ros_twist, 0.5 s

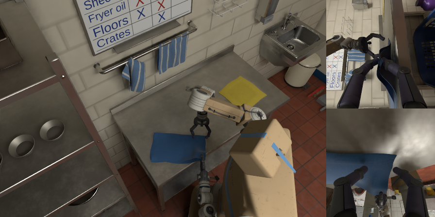R 265 -310 915, -6 42 -91, -99 -14 0, 60, tips 0 -39 146, 0 38 147. L 238 -170 920, 19 -98 0, 0 0 -100, 0, tips 0 7 147, 0 -9 149. Camera 298 440 2299, 14 -55 -83, -98 -20 -3

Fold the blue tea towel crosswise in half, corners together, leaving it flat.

right_twist: {linear: {x: 0.003, y: 0.016, z: -0.005}, angular: {x: 0.00, y: 0.00, z: 0.00}}
right_gripper: {position: 0.061}
right_thumb: {thumb_x: 0.000, thumb_y: 0.000, thumb_z: 0.000}
right_index: {index_x: 0.000, index_y: 0.000, index_z: 0.000}
left_twist: {linear: {x: 0.000, y: 0.000, z: 0.000}, angular: {x: 0.00, y: 0.00, z: 0.00}}
left_gripper: {position: 0.000}
left_thumb: {thumb_x: 0.000, thumb_y: 0.000, thumb_z: 0.000}
left_index: {index_x: 0.000, index_y: 0.000, index_z: 0.000}
